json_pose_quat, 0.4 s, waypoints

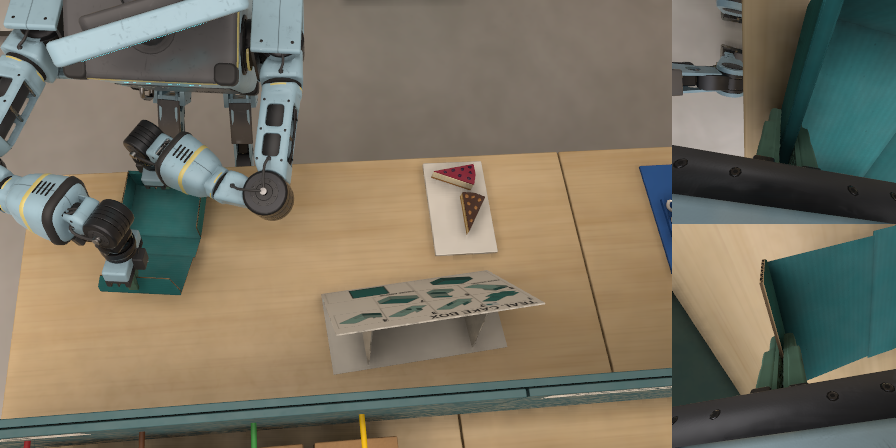R 572 -45 884, 27 0 -96, -96 1 -27, 2. L 271 -43 765, -1 -1 -100, 100 -2 -1, 9. Base. Camera 904 338 2090, -37 4 -93, -2 100 5
{"right": {"position": [0.572, -0.045, 0.884], "rotation": [0.097, -0.696, 0.705, -0.097], "gripper": 0.002}, "left": {"position": [0.271, -0.043, 0.765], "rotation": [0.000, -0.713, -0.702, 0.005], "gripper": 0.009}, "base": [0.000, 0.000, 0.000]}

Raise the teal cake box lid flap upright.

{"right": {"position": [0.580, -0.044, 0.872], "rotation": [0.086, -0.697, 0.706, -0.086], "gripper": 0.050}, "left": {"position": [0.272, -0.042, 0.764], "rotation": [0.002, -0.711, -0.703, 0.004], "gripper": 0.000}}
